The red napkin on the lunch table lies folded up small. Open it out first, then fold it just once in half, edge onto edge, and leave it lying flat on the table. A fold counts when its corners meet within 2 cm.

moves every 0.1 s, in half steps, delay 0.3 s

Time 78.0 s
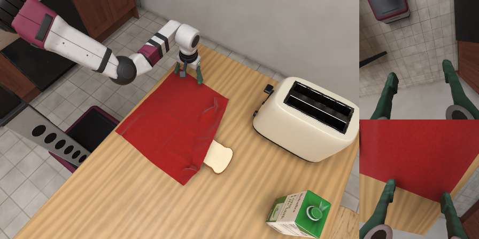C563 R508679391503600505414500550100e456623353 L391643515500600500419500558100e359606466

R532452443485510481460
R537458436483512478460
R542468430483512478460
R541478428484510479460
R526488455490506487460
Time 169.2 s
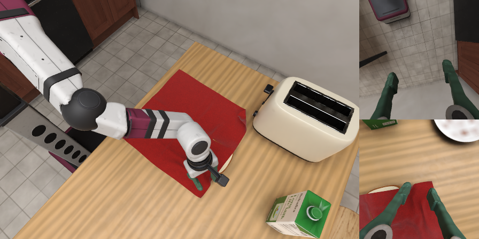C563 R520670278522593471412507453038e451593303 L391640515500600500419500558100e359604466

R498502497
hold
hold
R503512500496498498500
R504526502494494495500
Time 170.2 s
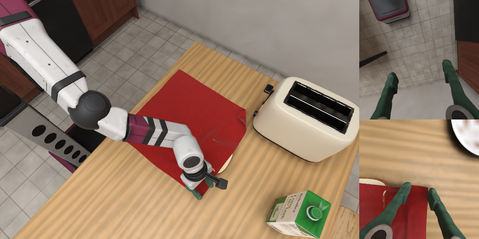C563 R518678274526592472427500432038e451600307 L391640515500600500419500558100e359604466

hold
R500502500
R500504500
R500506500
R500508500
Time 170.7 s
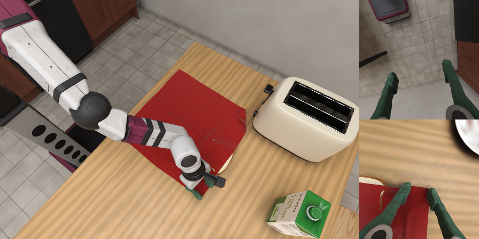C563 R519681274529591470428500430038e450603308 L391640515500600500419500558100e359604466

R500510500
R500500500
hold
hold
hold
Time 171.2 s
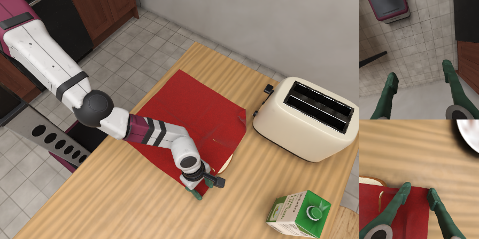C563 R519682274529591470428500430038e451604310 L391640515500600500419500558100e359604466

R498500501
hold
hold
R500502500
R500502500500500500490
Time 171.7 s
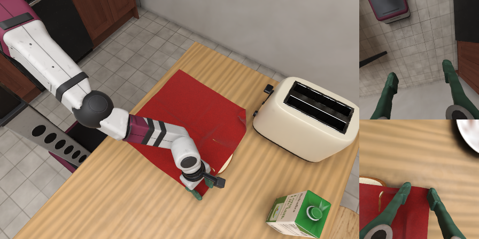C563 R519682274529591470428500430038e450604309 L391640515500600500419500558100e359604466

R500502500500500500490
R500502500500500500490
hold
hold
R500502500500500500490
R500502500500500500490
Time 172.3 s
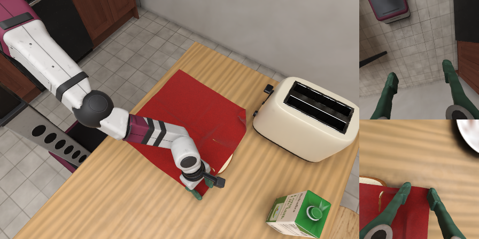C563 R519682274529591470428500430038e450604309 L391640515500600500419500558100e359604466

R500502500500500500490
R500502500500502500490
R500502500500500500490
R500500500500500500491
R500500500500500500491
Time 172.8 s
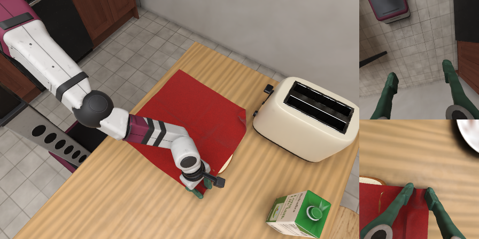C563 R519682274529591470428500430024e450604309 L391640515500600500419500558100e359604466

R500500500500500500491
R500500500500500500491
R500500500500500500495
R500500500
hold
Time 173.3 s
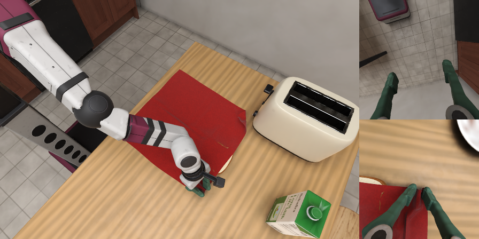C563 R519682274529591470428500431011e450604309 L391640515500600500419500558100e359604466

R500500500500500500495
hold
hold
hold
hold
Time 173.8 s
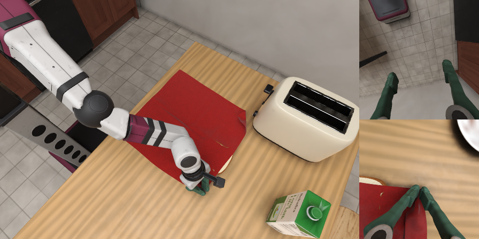C563 R519682274529591470428500431002e450604309 L391640515500600500419500558100e359604466

hold
hold
hold
hold
hold
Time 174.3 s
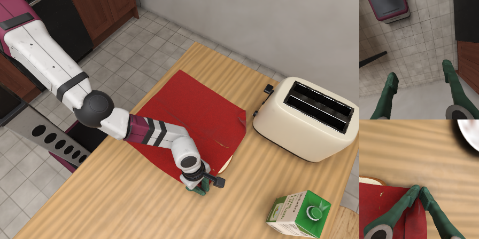C563 R519682274529591470428500431002e450604310 L391640515500600500419500558100e359604466

R494480502
R488462507
R484456509499502498500
R486460511
R490476507
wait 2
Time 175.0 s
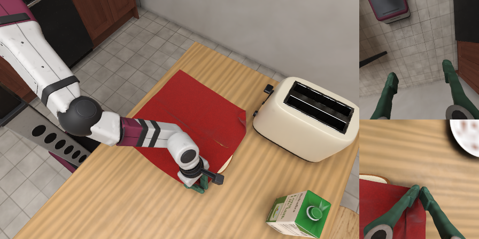C563 R517676275529590469427500431002e446597300 L391640515500600500419500558100e359604466

R501500502
hold
hold
hold
hold
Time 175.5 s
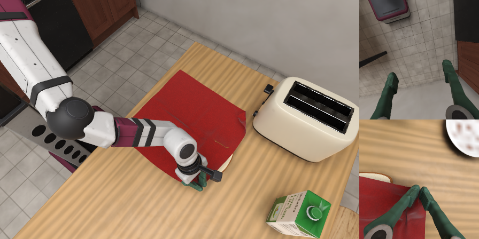C563 R516673276529590469427500431002e445593298 L392640515500600500419500558100e359604466

hold
hold
hold
hold
hold
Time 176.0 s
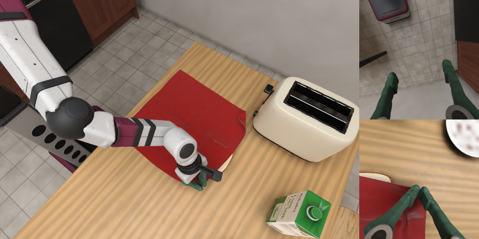C563 R516673277529590469427500431002e445593298 L391640515500600500419500558100e359604466

hold
hold
hold
hold
hold
hold
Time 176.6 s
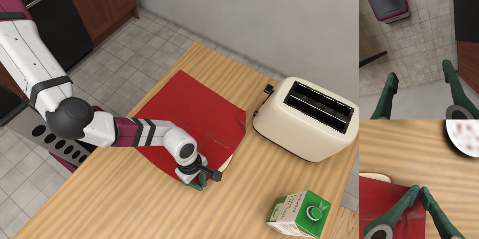C563 R516673277529590469427500431002e445593298 L391640515500600500419500558100e359604466

hold
hold
hold
hold
hold
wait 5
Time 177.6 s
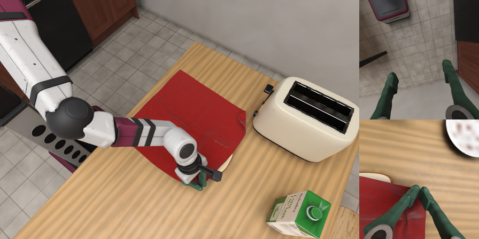C563 R516673277529590469427500431002e445593298 L391640515500600500419500558100e359604466

hold
hold
hold
hold
hold
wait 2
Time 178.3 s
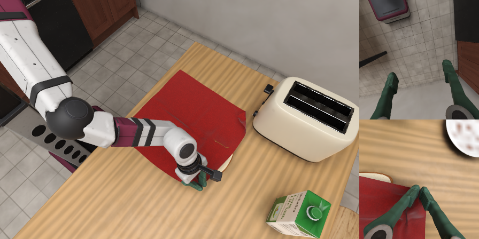C563 R516673277529590469427500431002e445593298 L391640515500600500419500558100e359604466

hold
hold
hold
hold
hold
hold
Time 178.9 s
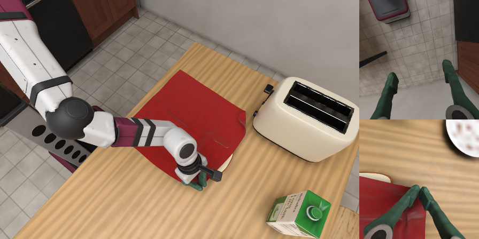C563 R516673277529590469427500431002e445593298 L391640515500600500419500558100e359604466

hold
hold
hold
hold
hold
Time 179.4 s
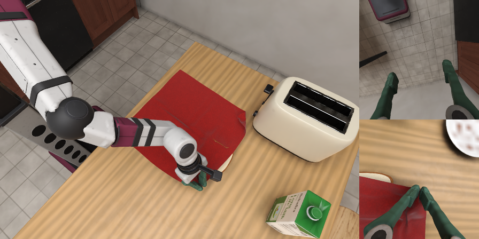C563 R516673277529590469427500431002e445593298 L391640515500600500419500558100e359604466

hold
hold
hold
hold
hold
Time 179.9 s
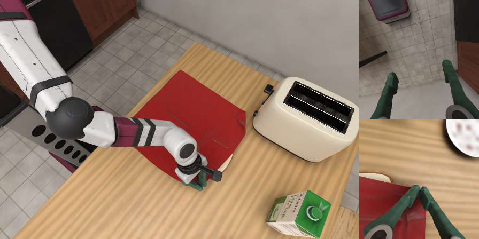C563 R516673277529590469427500431002e445593298 L391640515500600500419500558100e359604466

hold
hold
hold
hold
hold
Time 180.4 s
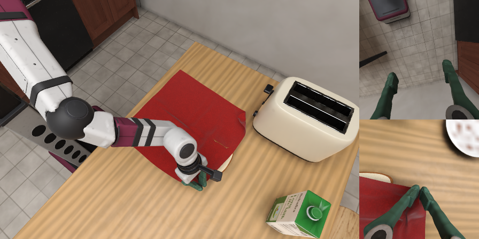C563 R516673277529590469427500431002e445593298 L391640515500600500419500558100e359604466

hold
hold
hold
hold
hold
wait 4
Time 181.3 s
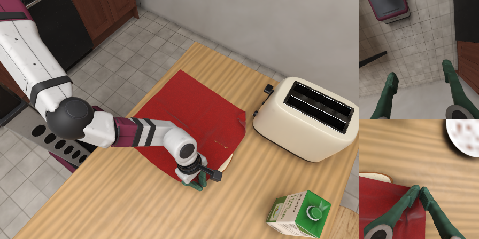C563 R516673277529590469427500431002e445593298 L391640515500600500419500558100e359604466

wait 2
R492472509496496498500
R482448519494494495500
R474442525494492495500
R472446529492492496500
R469452531486496498500
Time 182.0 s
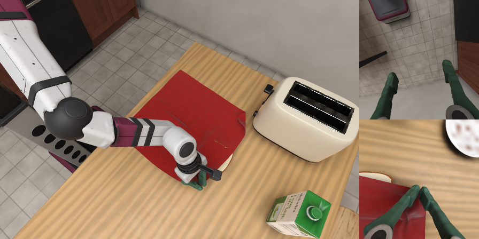C563 R515670277530590468428499431002e444590296 L392640515500600500419500558100e359604466

R469458531479500499500
R469462531474502499500
R466466531473502498500
R463468534474498492500
R461470535477494487500
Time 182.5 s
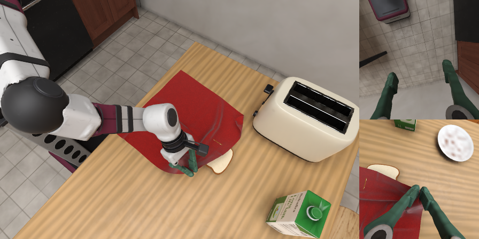C563 R507656285535584458431493428002e445568291 L391640515500600500419500558100e359604466

R458472537487490483500
R456474538491486479500
R455478540496482475500
R455482540501478474500
R463488531501480479500
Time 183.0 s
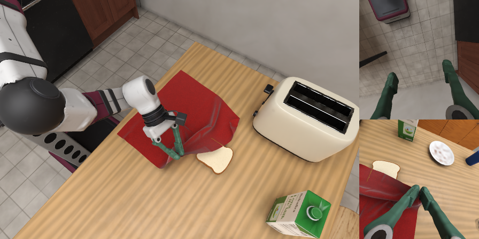C563 R497648295545570444433485427002e443569290 L391640515500600500419500558100e359604466

R471494522501484484500
R477498520500484487500
R476500521499486486500
R464504525495486481500
R453508531491486474500
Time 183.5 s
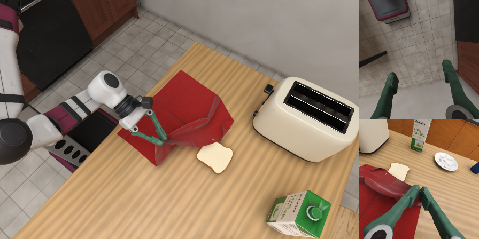C563 R486643304566559453444497417002e419587283 L391640515500600500419500558100e359604466

R448512534485486471500
R447516536484488472500
R448522534485490474500
R453526531488492474500
R456528528490492477500
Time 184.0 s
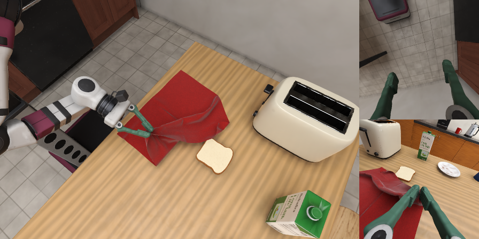C563 R476645312582541459455500411002e389608294 L391640515500600500419500558100e359604466

R459530526491490479500
R463534524493490480500
R463540521494492482500
R465546520495492481500
R469552519495492481500
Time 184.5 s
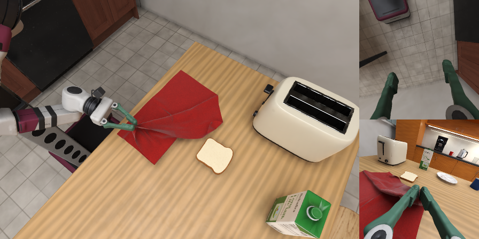C563 R462651321591515462462498408002e371615309 L391640515500600500419500558100e359604466

R469556516495494484500
R473554513496496488500
R485534507500498493500
R497510500500500497500
hold
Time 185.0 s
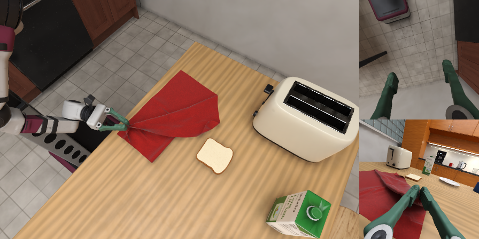C563 R452665327595496468468499405002e373621317 L391640515500600500419500558100e359604466

R502500499
hold
hold
hold
hold
hold
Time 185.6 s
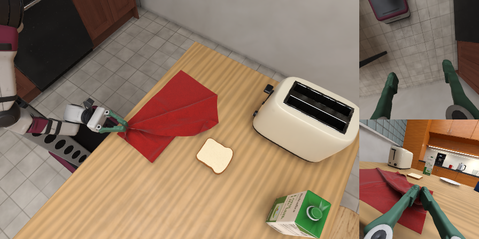C563 R451669328595492469469499405002e375624320 L391640515500600500419500558100e359604466

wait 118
R492512503499498498500
R482522506499498496500
R480526507
R482528509500498497500
R482528509500498497500
R483524508500498497500
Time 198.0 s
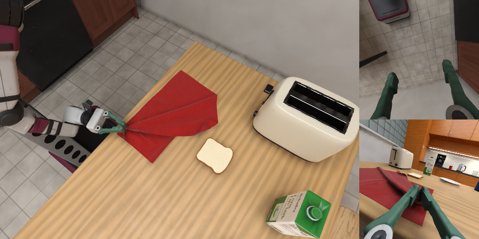C563 R448672328595490470470499405002e376626321 L391640515500600500419500558100e359604466

R491514504
R497504500500500500528
hold
R500500500
hold
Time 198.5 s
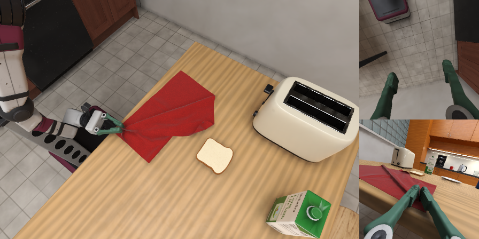C563 R444678330595488472472500404002e380629326 L391640515500600500419500558100e359604466

hold
hold
hold
hold
R497500500
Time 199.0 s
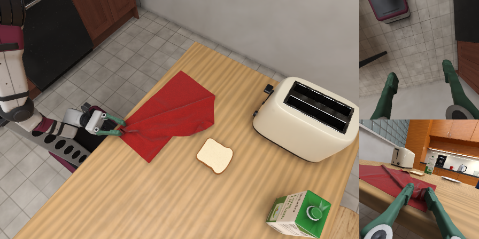C563 R444678330595488472472500404029e380629326 L391640515500600500419500558100e359604466

R488498501
R479492506
R478478507
R482466506
R491474502
hold
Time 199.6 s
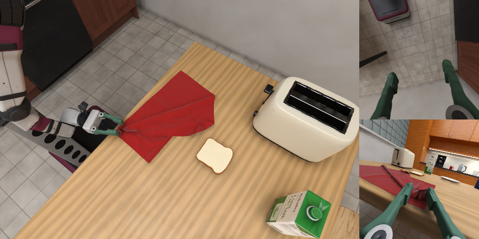C563 R441676331595488472472500404030e378629327 L391640515500600500419500558100e359604466

R500500500
hold
hold
hold
hold
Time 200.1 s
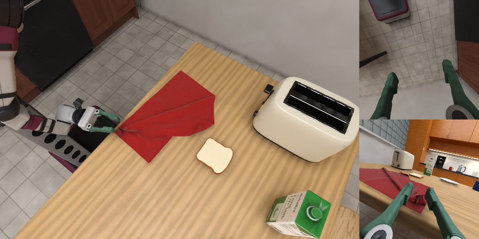C563 R440672331595488472471500404030e373625325 L391640515500600500419500558100e359604466

R500502500
hold
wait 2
R521484504508510491510
R540470510515522483500
R544468509519526483500
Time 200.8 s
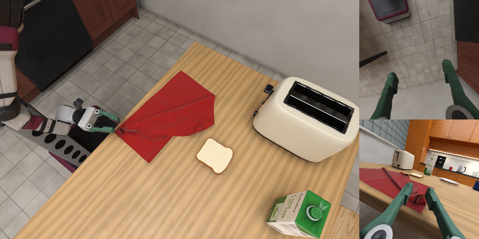C563 R440672332595488472472500404030e373626325 L391640515500600500419500558100e359604466

R540470507521524484500
R534472505519524485500
R530476503522524486500
R527482502524524489500
R524486502526522491500
